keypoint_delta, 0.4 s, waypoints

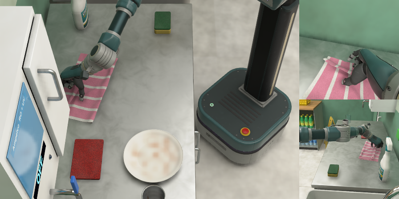R -339 1472 1035, -18 93 -31, -93 -6 36, 45, tips 11 3 125, 21 83 125, 6 44 74, -10 40 66, -21 39 60. Camera 2352, -3 83 56, 100 3 0

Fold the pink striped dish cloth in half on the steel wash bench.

R510500503503504507494500508t500500500i500500500m500500500r500500500l500500500
